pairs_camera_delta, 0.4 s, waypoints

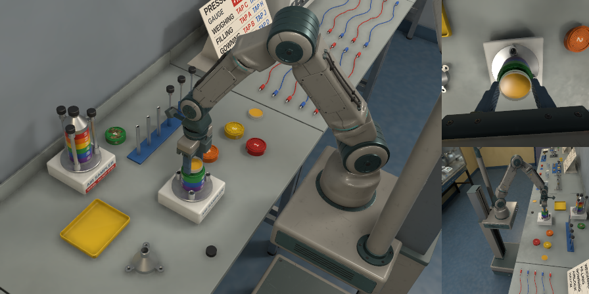R -78 46 1476, -8 70 71, 51 -58 63, 54. Base. Camera 1249, 8 -70 -71

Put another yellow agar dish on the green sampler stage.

position x=+0 y=+4 z=+4 rotation rx=+0.0 ry=-0.1 rz=+0.0 grip=-8 | base forward=+0 left=+0 turn_left=+0.0
